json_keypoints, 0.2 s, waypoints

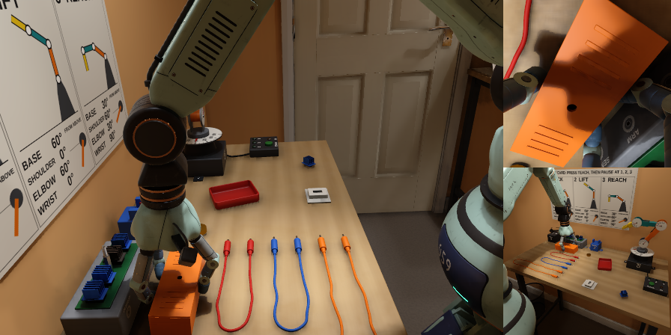R 518 60 29, 8 0 -100, 100 -2 8, 55, tips 0 -46 147, 23 20 144, -23 20 144. Base. Camera 371 509 433, 3 -90 -43, -100 0 -6
{"arm": {"points": [508.2, 60.2, 148.5, 480.0, 60.8, 25.9, 555.2, 59.5, 31.8], "thumb": [0.0, -46.2, 146.8], "index": [23.1, 19.9, 144.3], "middle": [-22.9, 19.9, 144.0]}, "base": [0.0, 0.0, 0.000]}

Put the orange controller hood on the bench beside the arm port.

{"arm": {"points": [508.5, 60.6, 146.2, 487.1, 60.7, 24.2, 548.4, 59.6, 28.9], "thumb": [0.0, -35.3, 144.8], "index": [25.1, 17.4, 143.7], "middle": [-24.7, 17.4, 143.6]}, "base": [-0.1, 0.6, 0.000]}
